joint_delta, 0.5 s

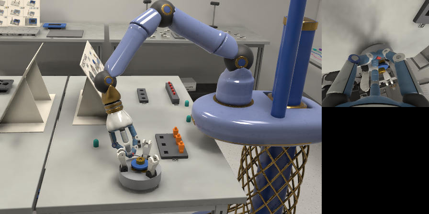R joints 6 57 34 88 -7 53 -134, 484 227 885, -30 30 -90, -85 33 40, 3, tips 0 -4 144, 11 5 146, -11 5 146. Torso joints 590. Base. Camera 560 1333 1526, -14 -91 -39, -99 14 4

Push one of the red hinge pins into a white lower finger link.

R495485499529494472507497t500502499i487498494m512497494 B500500500
